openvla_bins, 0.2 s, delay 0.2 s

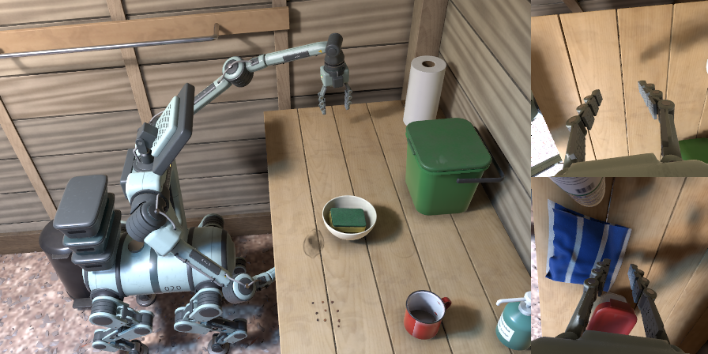R 215 413 1920, 16 67 72, 98 -17 -6, 36. L 239 -241 1706, 12 66 74, 98 -21 3, 70. Camera 1935, -7 -74 -67

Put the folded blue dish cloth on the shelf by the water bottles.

117 128 125 124 106 112 121 128 128 128 128 128 128 154
